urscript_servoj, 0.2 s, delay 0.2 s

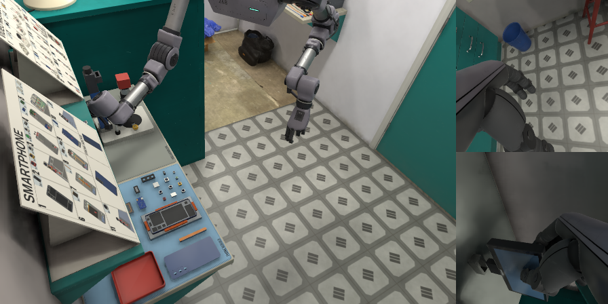R joints 26 5 51 -54 -70 34, 533 -466 970, -40 -58 -71, 82 -57 0, 8, tips 15 34 124, 21 58 125, 5 57 125, -12 42 56, -28 39 51. L joints -58 7 127 -1 -52 0, 80 304 900, -34 10 -94, -94 7 34, 79, tips 15 0 124, 25 -93 125, 5 -94 126, -11 -40 66, -27 -38 59. Torso joints 640. Base. Camera 1147 456 1857, -62 -27 -73, -44 89 5
servoj([0.4453, 0.0806, 0.8941, -0.9380, -1.2254, 0.5938]) # right
rq_move(234) # right
set_thumb([0.015, 0.034, 0.124]) # right
set_index([0.021, 0.058, 0.125]) # right
set_middle([0.005, 0.057, 0.125]) # right
set_ring([-0.012, 0.042, 0.056]) # right
set_little([-0.028, 0.039, 0.051]) # right
servoj([-1.0100, 0.1170, 2.2115, -0.0098, -0.9033, -0.0014]) # left
rq_move(46) # left
set_thumb([0.015, 0.000, 0.124]) # left
set_index([0.025, -0.093, 0.125]) # left
set_middle([0.005, -0.094, 0.126]) # left
set_ring([-0.011, -0.040, 0.066]) # left
set_little([-0.027, -0.038, 0.059]) # left
set_torso([0.640])
set_base([0.000, 0.000, 0.0000])

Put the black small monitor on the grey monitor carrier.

servoj([0.4502, 0.0622, 0.8956, -0.9412, -1.2153, 0.5795]) # right
rq_move(255) # right
set_thumb([0.019, 0.062, 0.111]) # right
set_index([0.020, 0.043, 0.119]) # right
set_middle([0.005, 0.042, 0.118]) # right
set_ring([-0.012, 0.042, 0.057]) # right
set_little([-0.027, 0.039, 0.052]) # right
servoj([-1.0098, 0.1187, 2.2116, -0.0097, -0.9032, 0.0002]) # left
set_index([0.025, -0.094, 0.125]) # left
set_ring([-0.012, -0.041, 0.065]) # left
set_little([-0.027, -0.038, 0.060]) # left
set_base([0.000, 0.000, 0.0001])
